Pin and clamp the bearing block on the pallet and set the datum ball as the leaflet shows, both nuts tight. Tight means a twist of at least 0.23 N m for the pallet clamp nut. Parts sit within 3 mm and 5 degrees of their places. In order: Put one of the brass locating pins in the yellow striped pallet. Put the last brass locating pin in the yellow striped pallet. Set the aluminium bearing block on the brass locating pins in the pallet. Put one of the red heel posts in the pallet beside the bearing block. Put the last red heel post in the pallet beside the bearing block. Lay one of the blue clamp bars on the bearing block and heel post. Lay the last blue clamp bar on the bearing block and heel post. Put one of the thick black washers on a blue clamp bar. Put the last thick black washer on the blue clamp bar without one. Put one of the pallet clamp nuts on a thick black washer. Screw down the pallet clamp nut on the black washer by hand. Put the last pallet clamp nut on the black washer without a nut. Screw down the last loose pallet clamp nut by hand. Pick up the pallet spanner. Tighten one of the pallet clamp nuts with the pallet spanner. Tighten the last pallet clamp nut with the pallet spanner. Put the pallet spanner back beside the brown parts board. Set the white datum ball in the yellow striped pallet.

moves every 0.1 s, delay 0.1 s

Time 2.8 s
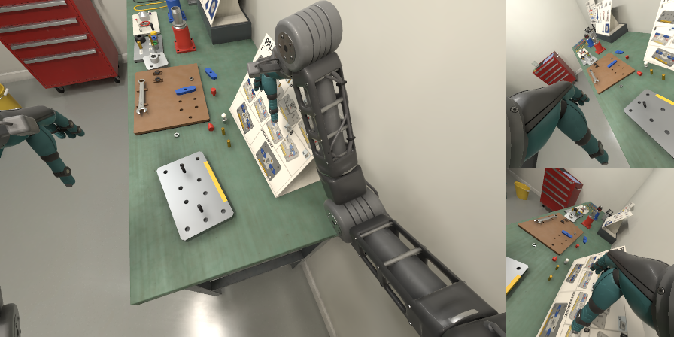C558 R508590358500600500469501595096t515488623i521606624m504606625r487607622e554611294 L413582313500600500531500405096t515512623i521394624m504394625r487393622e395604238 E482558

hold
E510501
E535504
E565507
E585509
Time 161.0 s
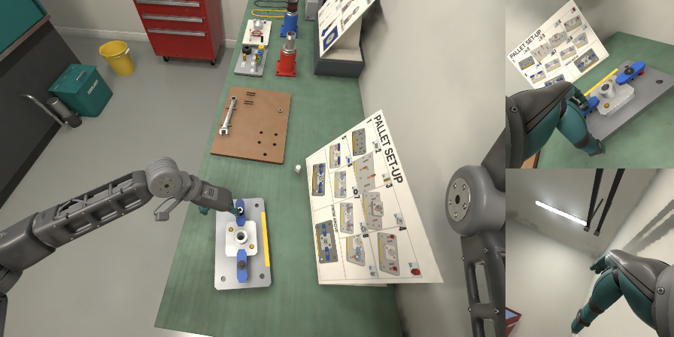C560 R549477343487538592505408538096t515488623i521606624m504606625r487607622e582567278 L475655305500600500400500504055t515501624i518405625m507456574r490460566e377604260 E506560

L503500516i497501501
L507500513i496497500
L510500506i497496499
L510500500i497493498
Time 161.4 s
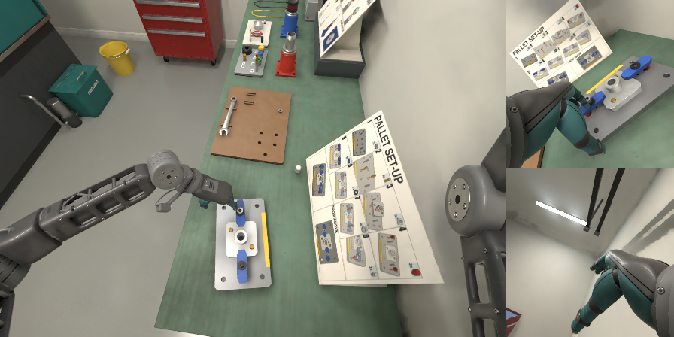C560 R549477343487538592505408538096t515488623i521606624m504606625r487607622e582567278 L476655310500600500400500503052t515501624i515412627m507456574r490460566e380605262 E506560

L510499496i498492498
L508500491i500492498
L506500487i502494499e498497500
L501501486
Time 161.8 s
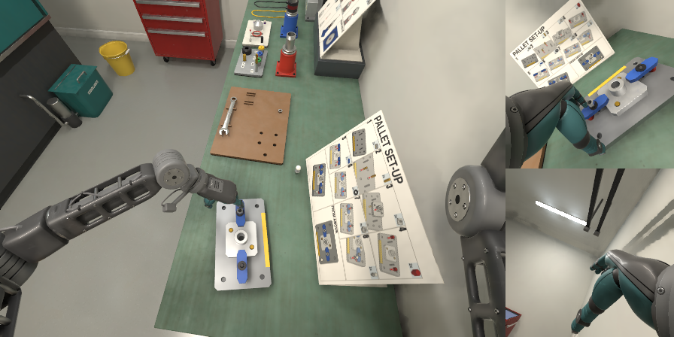C560 R549477343487537592505408538096t515488623i521606624m504606625r487607622e582567278 L479655309500600500400500503056t515501624i511402624m507456574r490460566e381605263 E506560

L497501486i504502501
L493501489i503505502
L491501494i503507502
L491500500i501506501
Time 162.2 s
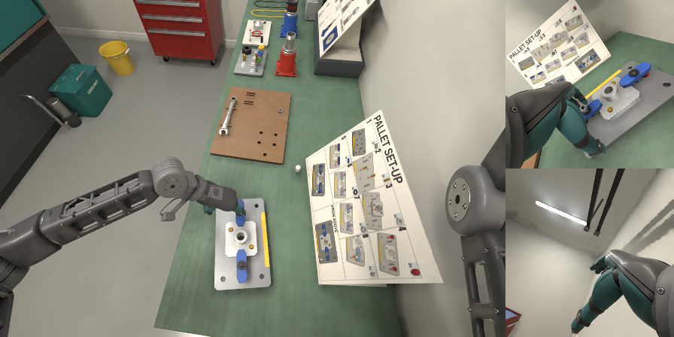C560 R549477343487538592505408538096t515488623i521606624m504606625r487607622e582567278 L478655304500600500400500503056t515501624i515402625m507456574r490460566e378604260 E506560

L493500504i500505501
L495500508
L497500511
L500499513
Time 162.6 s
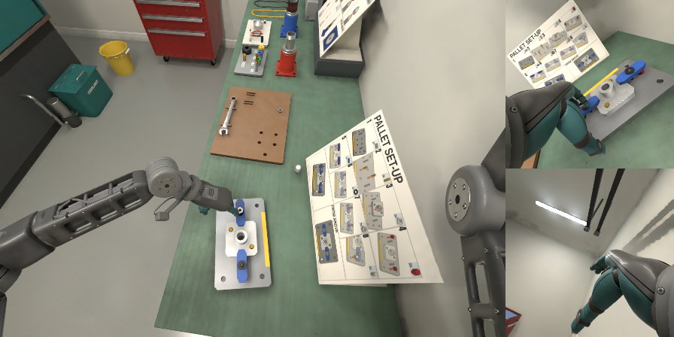C560 R549477343487538592505408538096t515488623i521606624m504606625r487607622e582567278 L475655306500600500400500503053t515501624i517409626m507456574r490460566e377604260 E506560

L503499515i498498499
L507500511i497496499
L509500505i498494499
L509500499
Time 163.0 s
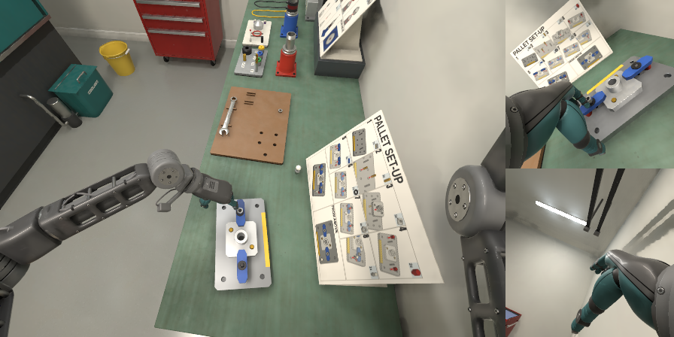C560 R549477343487537592505408538096t515488623i521606624m504606625r487607622e582567278 L476655311500600500400500503052t515501624i515410626m507456574r490460566e380605262 E506560

L509500495i500494499
L508500490i501494499
L506501487i502493499
L502501484
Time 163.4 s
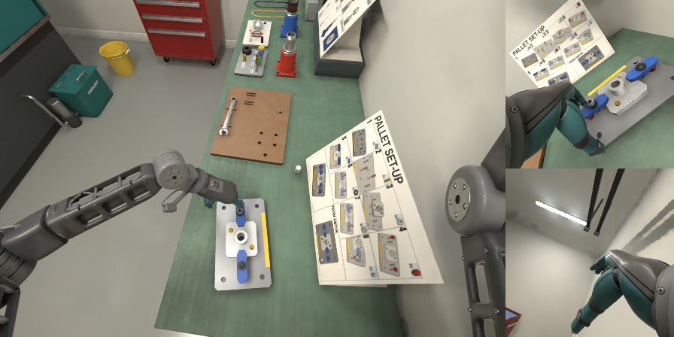C560 R549477343487537592505408538096t515488623i521606624m504606625r487607622e582567277 L479655309500600501400500502055t515501624i512405625m507456574r490460566e381605263 E506560

L497502484i504499500
L493501488i504503501
L491500494i502505501
L492500500i501504501
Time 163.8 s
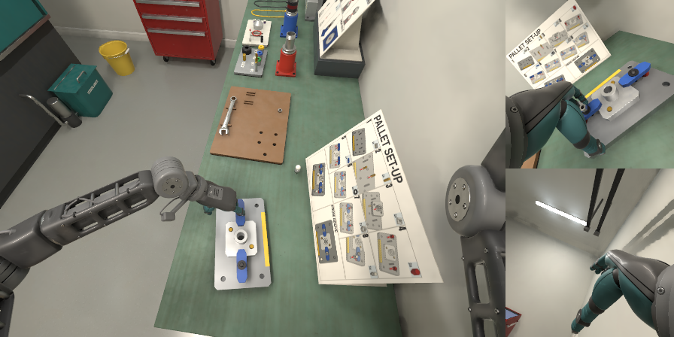C560 R549477343487538592505408538096t515488623i521606624m504606625r487607622e582567278 L478655304500600500400500503057t515501624i516402625m507456574r490460566e378604260 E506560

L492500504i499504501
L494500508
L497500511i498501500
L500500513
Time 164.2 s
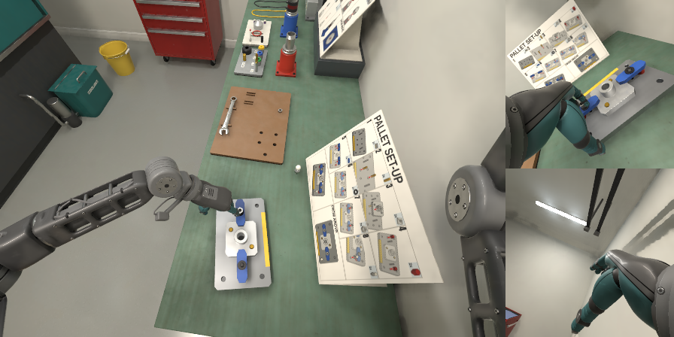C560 R549477343487538592505408538096t515488623i521606624m504606625r487607622e582567278 L475655306500600500400500504054t515501624i518407626m507456574r490460566e377604260 E506560

L503499515i497498499
L507499513i497495499
L510500506i497494499
L511501499
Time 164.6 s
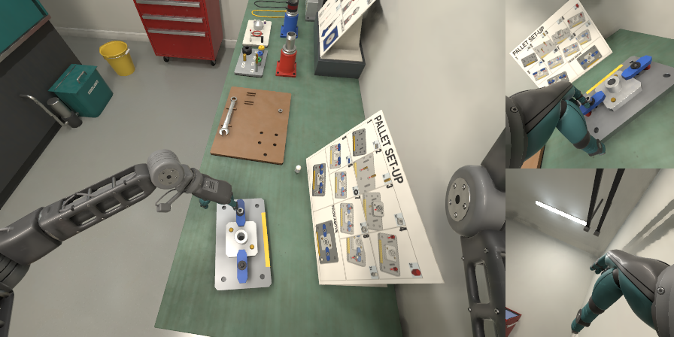C560 R549477343487538592505408538096t515488623i521606624m504606625r487607622e582567278 L476655311500600500400500503053t515501624i515408626m507456574r490460566e380605262 E506560

L508501495i499497499
L506500491
L505500488i502497500
L503501490
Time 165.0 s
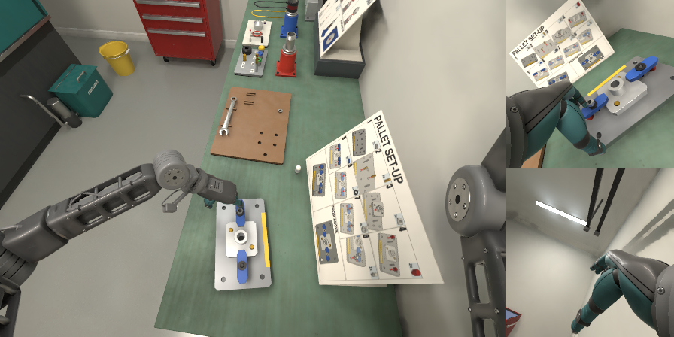C560 R549477343487537592505408538096t515488623i521606624m504606625r487607622e582567277 L479655309500600501400500503055t515501624i511404624m507456574r490460566e381606262 E506560

L501501493i504501501
L499501497i504504501
Li504505501
Li503506501
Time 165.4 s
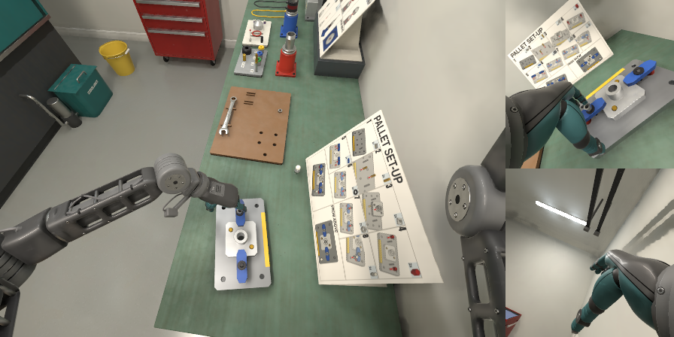C560 R549477343487538592505408538096t515488623i521606624m504606625r487607622e582567278 L480655307500600500400500503057t515501624i515401624m507456574r490460566e381606262 E506560

Li502507501
Li501507501
Li501508502
Li500509502
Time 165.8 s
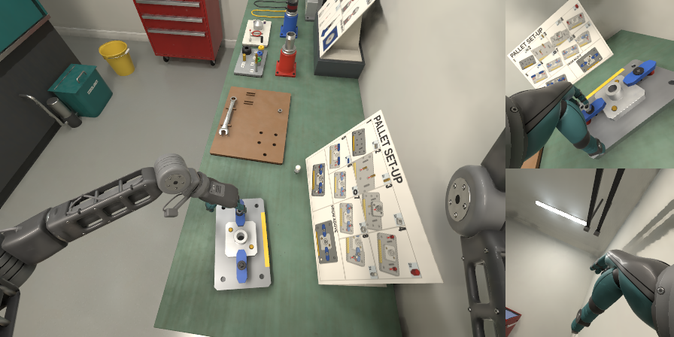C560 R549477343487538592505408538096t515488623i521606624m504606625r487607622e581567278 L480655307501600500400501503056t515501624i516402624m507456574r490460566e381606262 E506560

hold
L496501495i500510501
L494501491i500510501
L491501491i500511501
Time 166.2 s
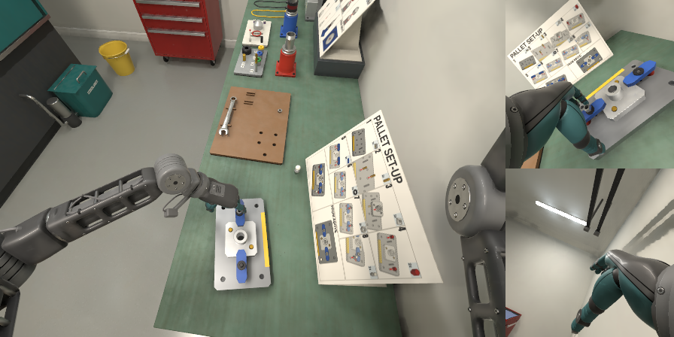C560 R549477343487538592505408538096t515488623i521606624m504606625r487607622e581567278 L480655306501600500400501503056t515501624i516403625m507456574r490460566e380606261 E506560

L489501496
L490500501i499507501
L492500504i499500500
L494500507i500495500
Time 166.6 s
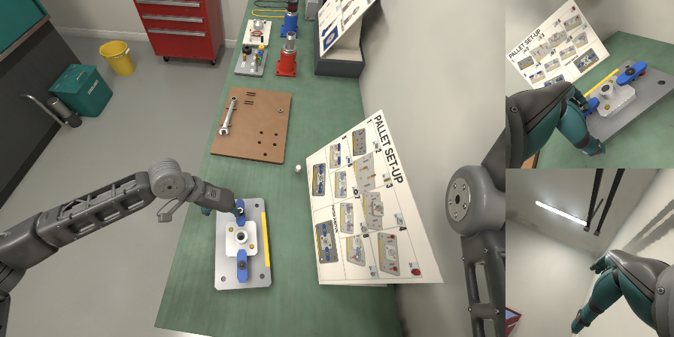C560 R549477343487538592505408538096t515488623i521606624m504606625r487607622e582567278 L476655305500600500400500503051t515501624i515413626m507456574r490460566e377604259 E506560

L496500510i500494499
L500500512i500494499
L503500511i499494499
L506500508
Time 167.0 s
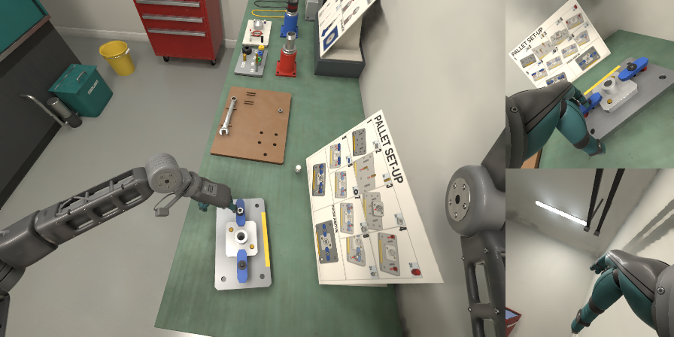C560 R549477343487538592505408538096t515488623i521606624m504606625r487607622e582567278 L475656309500600500400500503052t515501624i516410626m507456574r490460566e379605261 E506560

L509500505i499493499
L511500500i499492499
L511500495i500491499
L508500490
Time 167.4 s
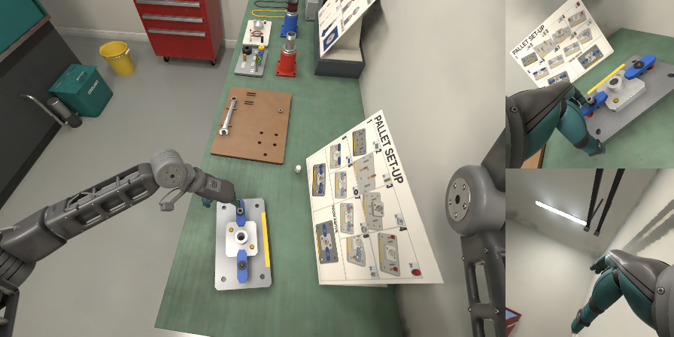C560 R549477343487537592505408538096t515488623i521606624m504606625r487607622e582567278 L477655311500600500400500503054t515501624i514407626m507456574r490460566e381606262 E506560

L505500487i502494499
L501501486i503498500
L497502487i503502500e493495496
L493501491i502505501
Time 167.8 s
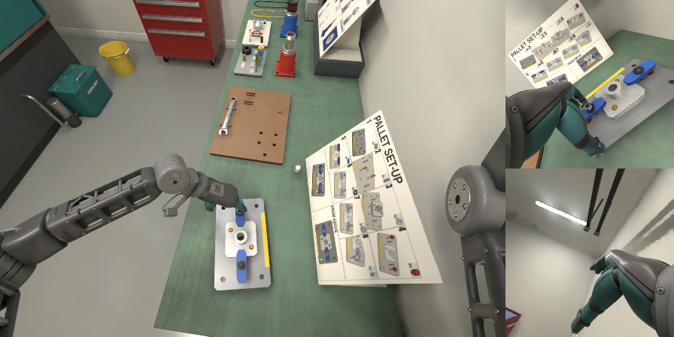C560 R549477343487538592505408538096t515488623i521606624m504606625r487607622e582567278 L479655306500600500400500503058t515501624i515399624m507456574r490460566e380605261 E506560

L492499495i500505501
L492500499i499506501
L492500504i499505501
L494500508i499504501
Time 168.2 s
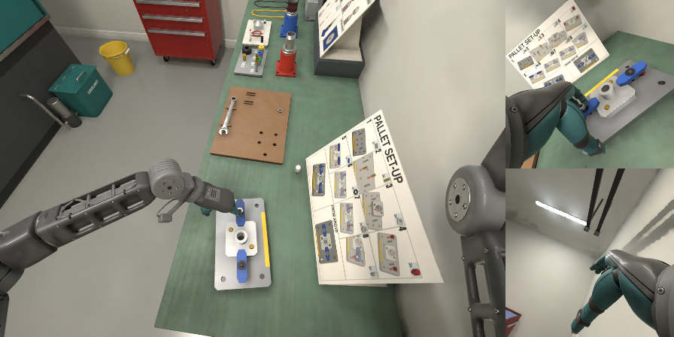C560 R549477343487538592505408538096t515488623i521606624m504606625r487607622e582567278 L476656304500600500400500503055t515501624i516404625m507456574r490460566e377604260 E506560

L496500511
L499499514
L502499515
L507499512i497498499
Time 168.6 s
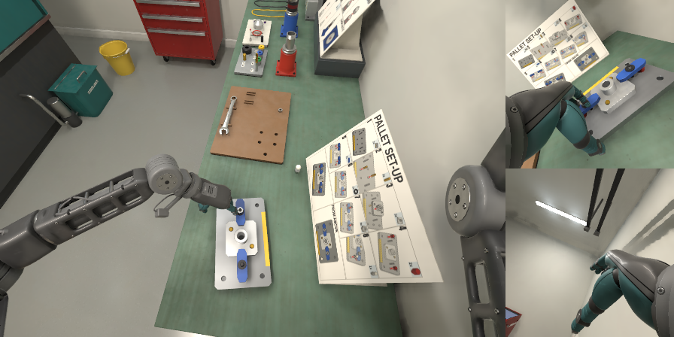C560 R549477343487538592505408538096t515488623i521606624m504606625r487607622e582567278 L474656308500600500400500504052t515501624i517410626m507456574r490460566e379604261 E506560

L510500505i497496499
L510501499i498496499
L509500495i499494499
L507500491i501493499
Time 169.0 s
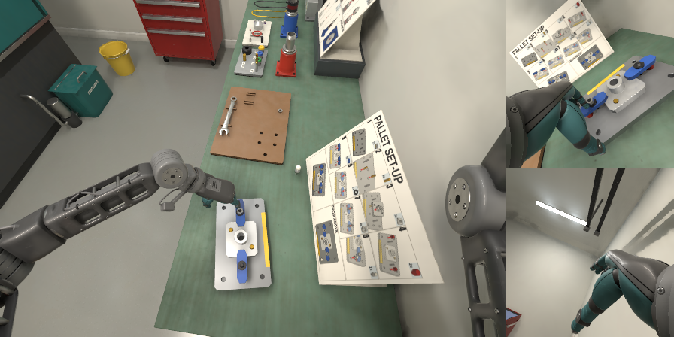C560 R549477343487537592505408538096t515488623i521606624m504606625r487607622e582567278 L478656311500600500400500503052t515501624i513411626m507456574r490460566e381605263 E506560

L506500488i502493499
L502501485i503493499
L498502483i505497500
L493501488i505502501
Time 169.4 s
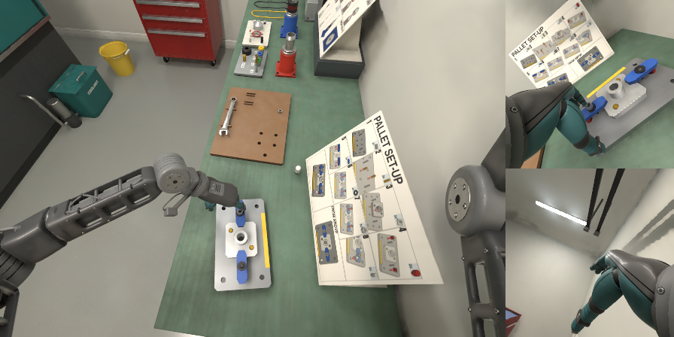C560 R549477343487538592505408538096t515488623i521606624m504606625r487607622e581567278 L479655307500600500400500503058t515501624i513399624m507456574r490460566e379605261 E506560

L491500495i503505501
L492500500i500505501
L492500503i499505501
L493500508i498505501
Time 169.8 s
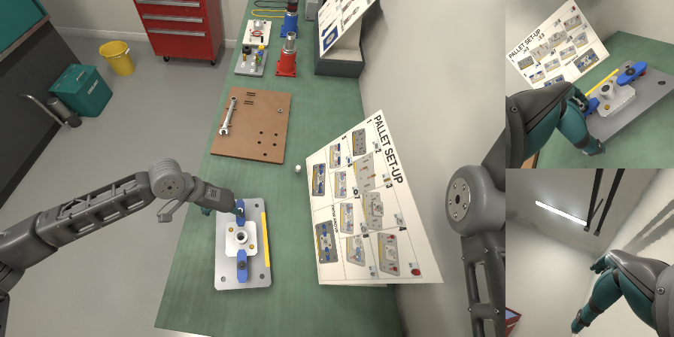C560 R549477343487538592505408538096t515488623i521606624m504606625r487607622e582567278 L476656304500600500400500503055t515501624i517404625m507456574r490460566e377604260 E506560

L497500511
L501499513
L503499514i497498499
L506499510i497496499
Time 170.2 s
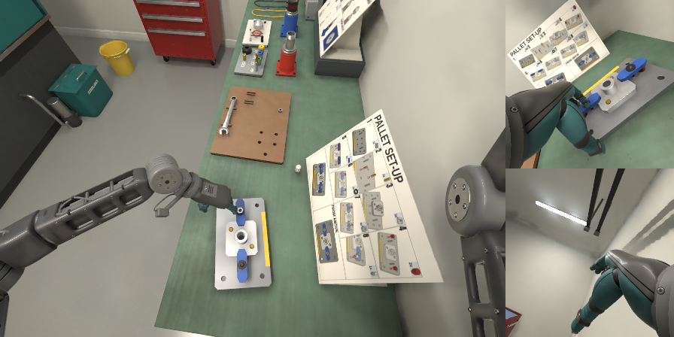C560 R549477343487538592505408538096t515488623i521606624m504606625r487607622e582567278 L475656309500600500400500504052t515501624i516411626m507456574r490460566e379604261 E506560

L509500504i498494499
L510501499
L509501495i501496500
L508500491i502495500
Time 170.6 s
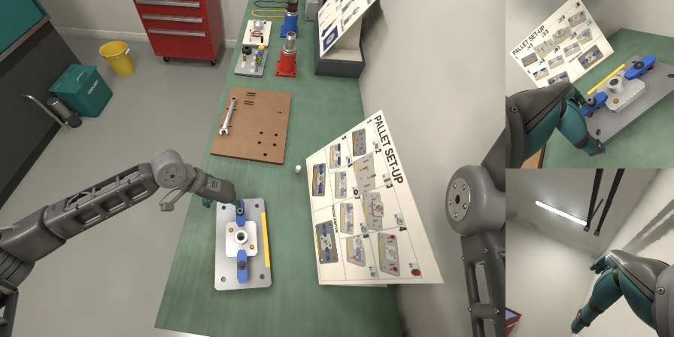C560 R549477343487537592505408538096t515488623i521606624m504606625r487607622e582567278 L478655311500600500400500503053t515501624i513409626m507456574r490460566e381605263 E506560

L506500487i502494499
L502501484i504495499
L497502484
L493501489i504504501
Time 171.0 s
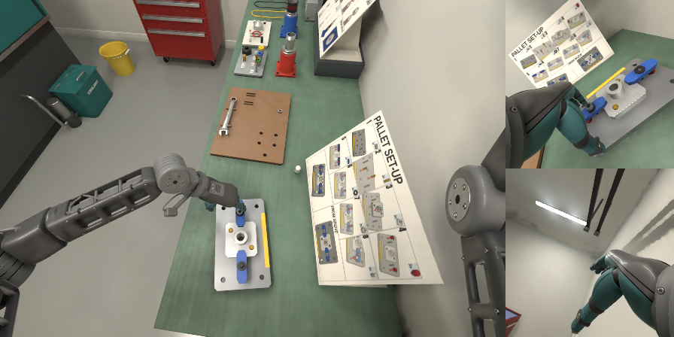C560 R549477343487538592505408538096t515488623i521606624m504606625r487607622e581567278 L479655306501600500400500503058t515501624i514399624m507456574r490460566e380605261 E506560

L491500495i502505501
L492500500i500505501
L492500504i499504501
L494500507i498502501
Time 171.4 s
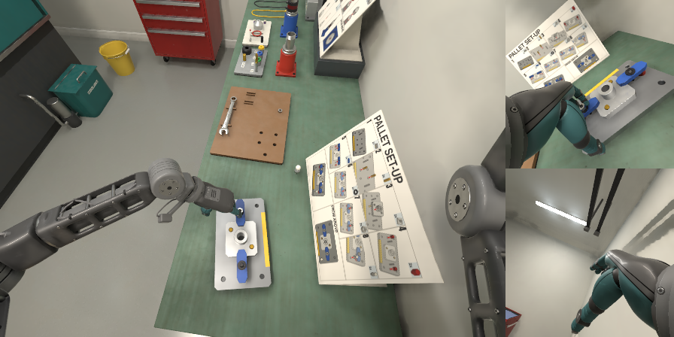C560 R549477343487538592505408538096t515488623i521606624m504606625r487607622e582567278 L476656305500600500400500503055t515501624i517405625m507456574r490460566e377604259 E506560

L497500510i498500500
L500500513
L503499515
L507499512i497495499
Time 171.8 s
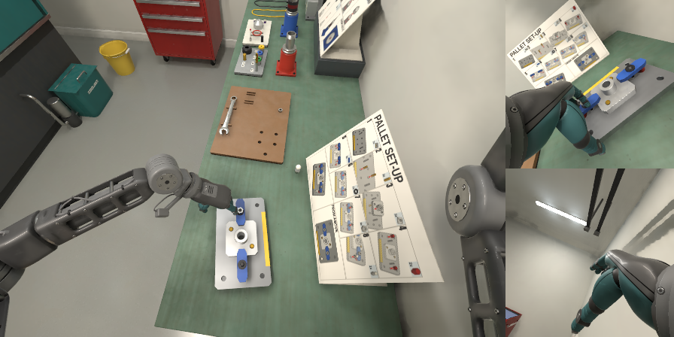C560 R549477343487538592505408538096t515488623i521606624m504606625r487607622e582567278 L475656308500600500400500504053t515501624i517410626m507456574r490460566e379605261 E506560

L509500505i497494499
L511500499
L510500495i499492499
L508500491
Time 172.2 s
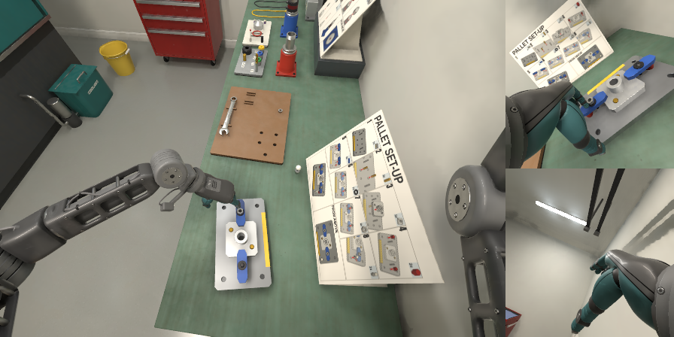C560 R549477343487537592505408538096t515488623i521606624m504606625r487607622e582567278 L478655311500600500400500503053t515501624i512408626m507456574r490460566e381606263 E506560

L505501487i502494499
L502501485
L498502485i504500500
L494501490i504504501
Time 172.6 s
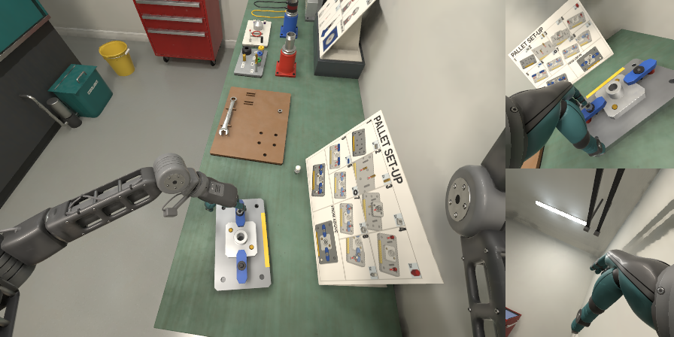C560 R549477343487538592505408538096t515488623i521606624m504606625r487607622e581567278 L479655306501600500400500503058t515501624i513399624m507456574r490460566e380606261 E506560

L492500495i502505501
L491500500i501506501
L491500504i500505501
L494500507i499503501e499495502
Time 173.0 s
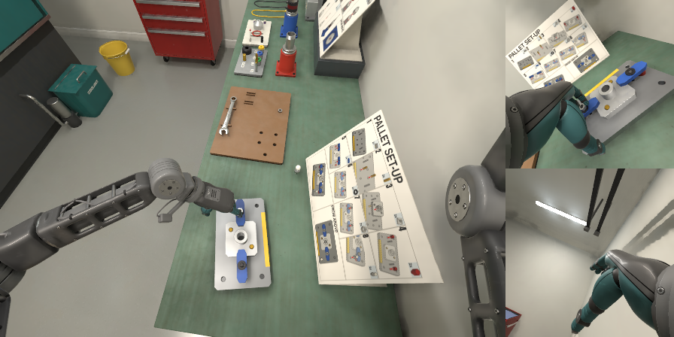C560 R549477343487538592505408538096t515488623i521606624m504606625r487607622e582567278 L476656305500600500400500503055t515501624i517405625m507456574r490460566e377604259 E506560

L497500510i498502500
L500500513i498501500
L503499515
L507499511i497497500
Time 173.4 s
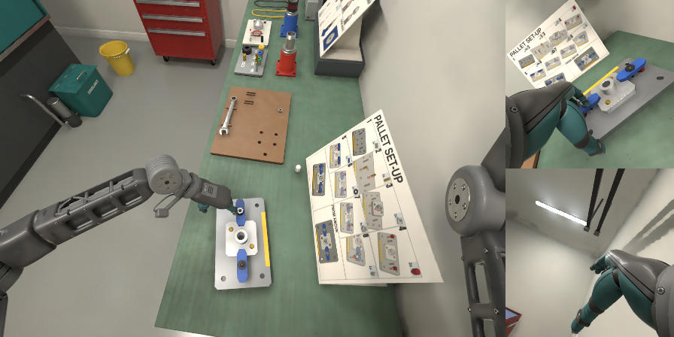C560 R549477343487538592505408538096t515488623i521606624m504606625r487607622e582567278 L474656308500600500400500504052t515501624i517410626m507456574r490460566e379604261 E506560

L509500505i497495499
L510500499i498495499
L510500495i499494499
L508500491i501493499
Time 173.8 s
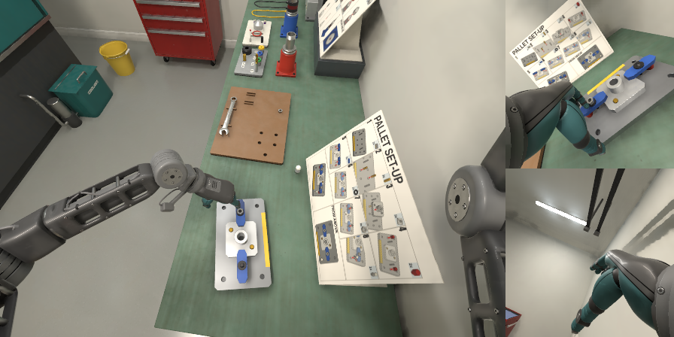C560 R549477343487538592505408538096t515488623i521606624m504606625r487607622e582567278 L477656310500600500400500503052t515501624i513410626m507456574r490460566e381605263 E506560

L506500488i502493499
L504501489i503493499
L501502492i505498500
hold
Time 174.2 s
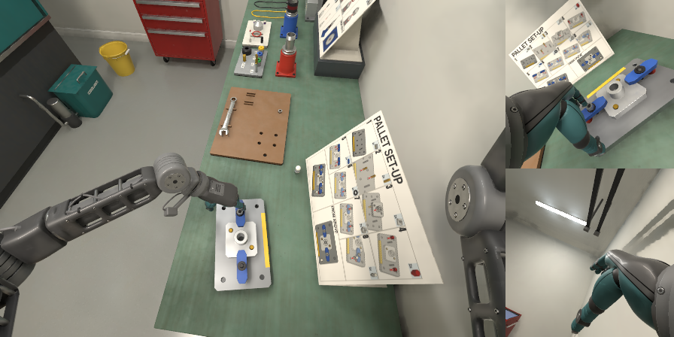C560 R549477343487538592505408538096t515488623i521606624m504606625r487607622e582567278 L480655308501600500400501503057t515501624i513400624m507456574r490460566e381605262 E506560

Li503504501
Li501505501
L498500496i500506502
L496500492i499507502
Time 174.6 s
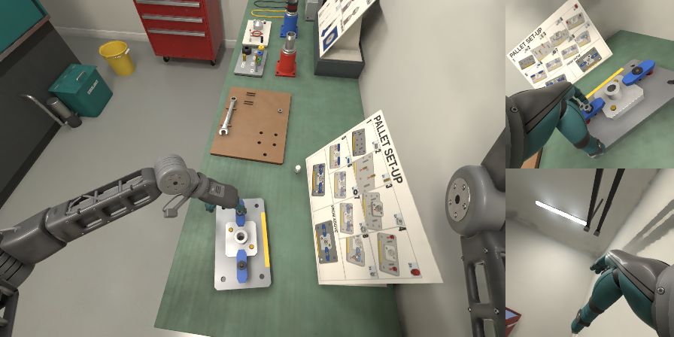C560 R549477343487538592505408538096t515488623i521606624m504606625r487607622e582567278 L479656307500600500400500503057t515501624i517400624m507456574r490460566e380605262 E506560

L493500492i499508502
L492500495i499509501
L491500501
L492500504
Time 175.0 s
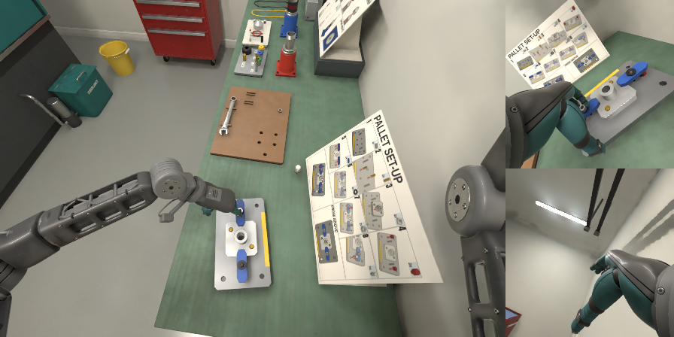C560 R549477343487538592505408538096t515488623i521606624m504606625r487607622e582567278 L477656304500600500400500503053t515501624i516409626m507456574r490460566e378604260 E506560

L495500508i499500500
L497499510i499498500
L500499511i500496499
L503500512i499494499
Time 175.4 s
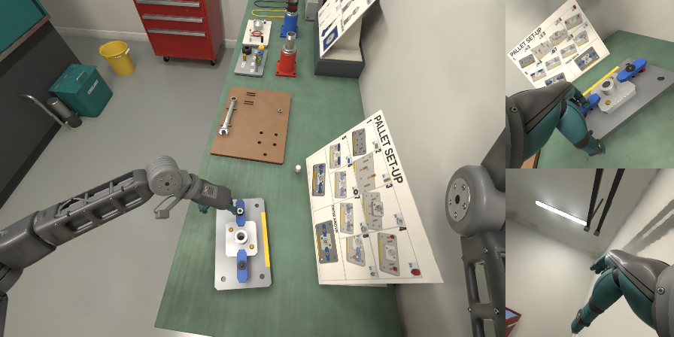C560 R549477343487538592505408538096t515488623i521606624m504606625r487607622e582567278 L475656307500600500400500503052t515501624i515410626m507456574r490460566e378604260 E506560

L507500509i499494499
L509500505i499493499
L510500499i500493499
L509501494
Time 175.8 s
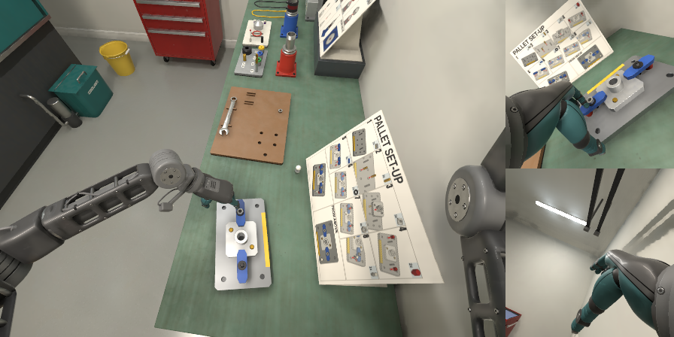C560 R549477343487537592505408538096t515488623i521606624m504606625r487607622e582567278 L477655311500600500400500503054t515501624i514408626m507456574r490460566e381605263 E506560

L507501490i501496499
L504501488i502498500
L500501486i503500500
L497501487i503503501
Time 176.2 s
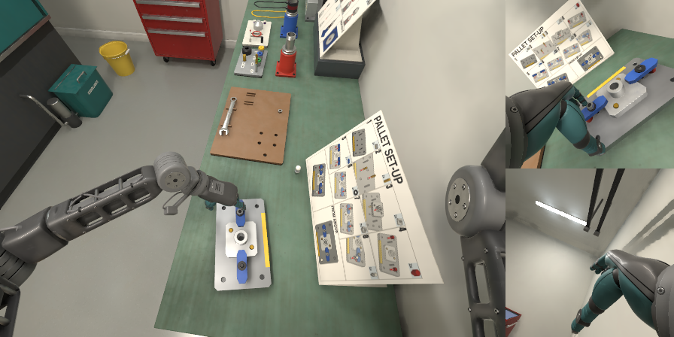C560 R549477343487538592505408538096t515488623i521606624m504606625r487607622e582567278 L479655308501600500400501503058t515501624i514400624m507456574r490460566e380606262 E506560

L493501491i502505501
L492500496i501506501
L491500500i500505501
L492500504i499504501
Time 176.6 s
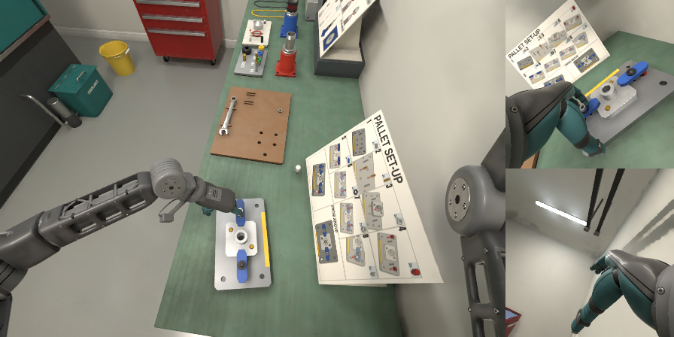C560 R549477343487538592505408538096t515488623i521606624m504606625r487607622e582567278 L477656304500600500400500503055t515501624i517404625m507456574r490460566e378604260 E506560

L494500508
L497500511
L501500512i498499500
L503500513
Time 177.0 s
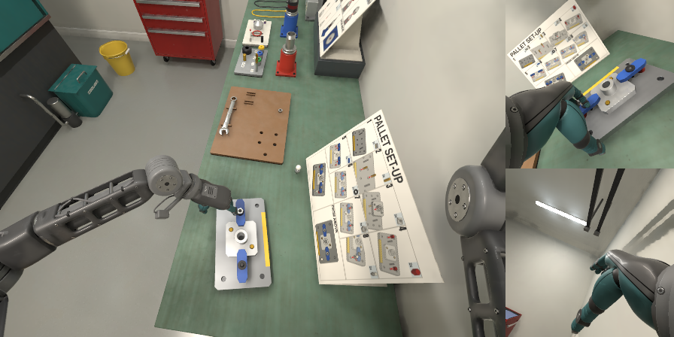C560 R549477343487538592505408538096t515488623i521606624m504606625r487607622e582567278 L474656307500600500400500504052t515501624i517410626m507456574r490460566e378604260 E506560

L507499511i498495499
L510500509
L514500504i499495499
L515500501i500498500
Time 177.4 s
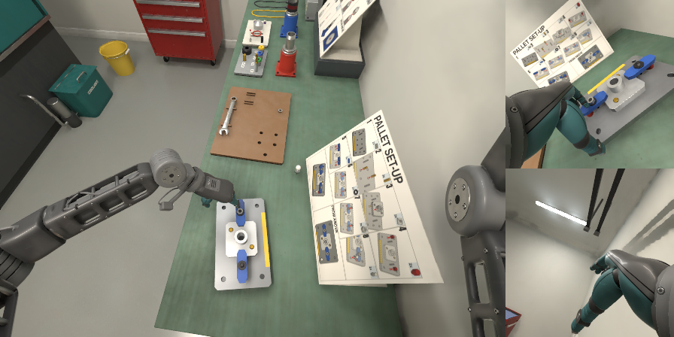C560 R549477343487538592505408538096t515488623i521606624m504606625r487607622e582567278 L477656312500600500400500503054t515501624i514406625m507456574r490460566e382606263 E506560

L511495499i501500500
L504491499
L501489498
L501490494
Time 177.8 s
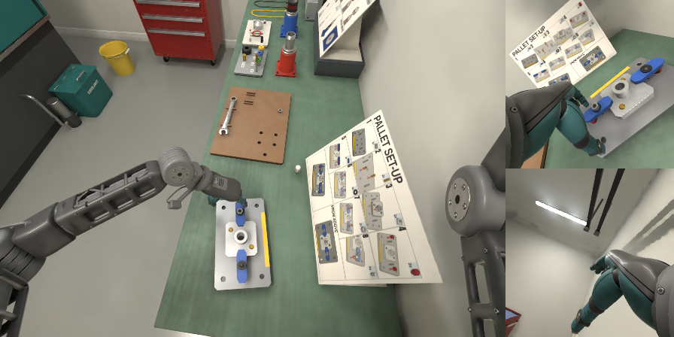C560 R549477343487538592505408538096t515488623i521606624m504606625r487607622e582567278 L481653311500600500400500503055t515501624i515406625m507456574r490460566e383606265 E506560

L503491490e496494501
L504493488
L502496492
L501499496
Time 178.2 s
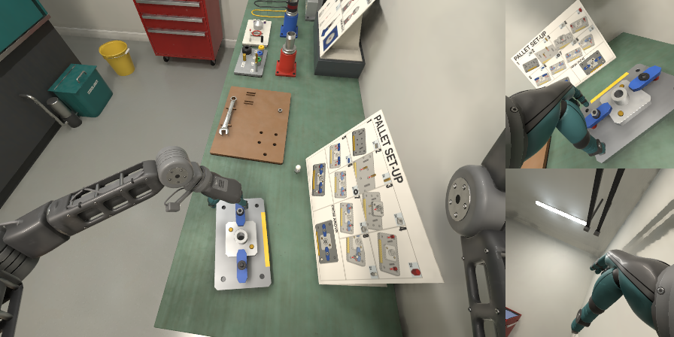C560 R549477343487538592505408538096t515488623i521606624m504606625r487607622e582567278 L482649308500600500400500503055t515501624i515406625m507456574r490460566e382604265 E506560

hold
hold
L500511500
L500521500
